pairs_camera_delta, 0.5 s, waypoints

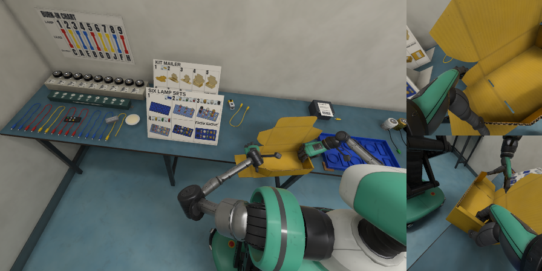R 570 137 1051, -5 57 82, -99 6 -10, 3, tips 17 39 123, 22 57 125, 5 58 124, -13 58 121, -28 57 109. L 290 129 1034, 22 59 78, -4 80 -60, 96, tips 13 30 112, 21 -122 114, 4 -123 115, -13 -122 112, -29 -119 91. Base. Camera 1746, 5 -57 -82

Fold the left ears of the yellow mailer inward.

R: position x=-1 y=+6 z=+7 rotation rx=-0.4 ry=+0.2 rz=+0.2 grip=-3 thumb thumb_x=+2 thumb_y=+28 thumb_z=-13 index index_x=-2 index_y=-16 index_z=-7 middle middle_x=+0 middle_y=-6 middle_z=-2 ring ring_x=+0 ring_y=-4 ring_z=-1 little little_x=+1 little_y=-1 little_z=+0 | L: position x=+6 y=-3 z=-3 rotation rx=+0.4 ry=-2.6 rz=-3.2 thumb thumb_x=+1 thumb_y=-6 thumb_z=+6 index index_x=+1 index_y=+11 index_z=+7 middle middle_x=+0 middle_y=+11 middle_z=+7 ring ring_x=+0 ring_y=+14 ring_z=+9 little little_x=+1 little_y=+13 little_z=+11 | base forward=+0 left=+0 turn_left=+0.0
